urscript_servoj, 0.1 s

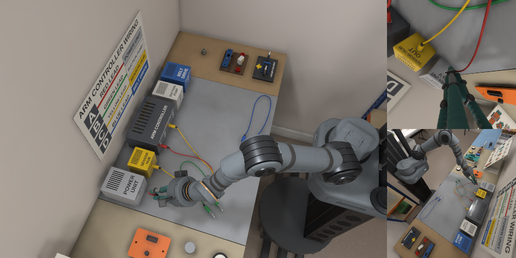R joints -65 39 56 102 54 -29 73, 666 310 863, 68 0 -73, -73 -2 -68, 16. Torso joints 772. Camera 413 615 1963, 16 -48 -86, -95 -30 -1
servoj([-1.1339, 0.6729, 0.9751, 1.7837, 0.9343, -0.5074, 1.2752])
rq_move(223)
set_torso([0.772])

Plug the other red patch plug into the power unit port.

servoj([-1.1133, 0.6399, 1.0278, 1.7137, 0.9910, -0.5140, 1.2398])
rq_move(238)
